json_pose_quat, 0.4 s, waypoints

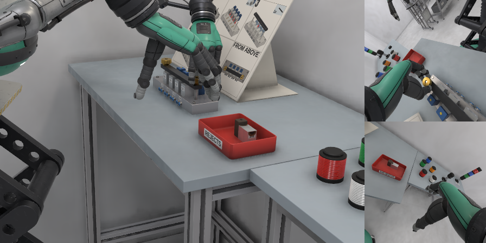R 411 -170 187, 0 0 -100, 99 17 0, 96, tips 15 -12 123, 21 106 124, 4 106 125, -13 107 122, -28 104 102. L 462 259 80, 0 -1 -100, -3 100 -1, 17, tips 16 -31 124, 27 -63 125, 5 -62 125, -10 -43 56, -22 -42 51. Camera 410 -1021 466, 1 93 -36, 100 -1 2
{"right": {"position": [0.411, -0.170, 0.187], "rotation": [0.000, -0.644, -0.765, -0.001], "gripper": 0.096, "thumb": [0.015, -0.012, 0.123], "index": [0.021, 0.106, 0.124], "middle": [0.004, 0.106, 0.125], "ring": [-0.013, 0.107, 0.122], "little": [-0.028, 0.104, 0.102]}, "left": {"position": [0.462, 0.259, 0.080], "rotation": [0.001, -0.015, 1.000, -0.003], "gripper": 0.017, "thumb": [0.016, -0.031, 0.124], "index": [0.027, -0.063, 0.125], "middle": [0.005, -0.062, 0.125], "ring": [-0.010, -0.043, 0.056], "little": [-0.022, -0.042, 0.051]}}

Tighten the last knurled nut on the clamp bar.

{"right": {"position": [0.410, -0.170, 0.187]}, "left": {"position": [0.460, 0.258, 0.081], "rotation": [-0.001, 0.194, 0.981, 0.000], "gripper": 0.002, "thumb": [0.019, -0.068, 0.105], "index": [0.021, -0.041, 0.116], "middle": [0.005, -0.044, 0.116], "ring": [-0.010, -0.042, 0.056]}}
